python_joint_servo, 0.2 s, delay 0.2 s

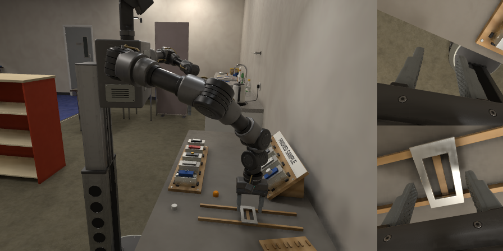R joints 78 34 -123 68 -50 4 48, 554 -382 42, 0 0 -100, -99 17 0, 68. L joints 102 74 -122 122 -71 -8 -43, 357 467 206, 0 0 -100, 2 -100 0, 45. Torso joints 926. Base. Camera 277 -1206 619, 4 96 -29, 100 -4 2
right.servo_j([1.357, 0.602, -2.141, 1.188, -0.865, 0.069, 0.835])
right.gripper.move(0.068)
left.servo_j([1.777, 1.297, -2.133, 2.135, -1.232, -0.143, -0.757])
left.gripper.move(0.045)
torso.move(0.926)
base.move(0.000, 0.000, 0.000)

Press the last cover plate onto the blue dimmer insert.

right.servo_j([1.315, 0.580, -2.141, 1.134, -0.838, 0.074, 0.817])
left.servo_j([1.777, 1.297, -2.133, 2.137, -1.233, -0.144, -0.756])
